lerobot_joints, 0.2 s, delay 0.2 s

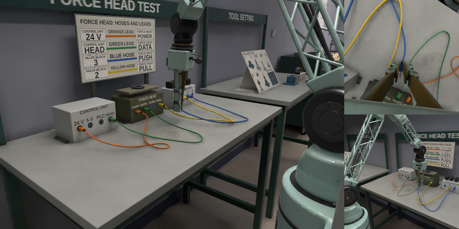R joints 18 26 117 4 34 -41, 661 -195 931, 6 3 -100, -32 95 1, 13. Torso joints 26. Camera -18 689 1234, 60 -74 -29, -78 -63 0
{"j1.pos": 18.4, "j2.pos": 26.1, "j3.pos": 117.0, "j4.pos": 4.3, "j5.pos": 34.4, "j6.pos": -40.7, "grip.pos": 7, "t1.pos": 26.1}

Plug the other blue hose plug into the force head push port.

{"j1.pos": 16.1, "j2.pos": 30.3, "j3.pos": 110.4, "j4.pos": 2.9, "j5.pos": 34.0, "j6.pos": -18.7, "grip.pos": 0, "t1.pos": 26.1}
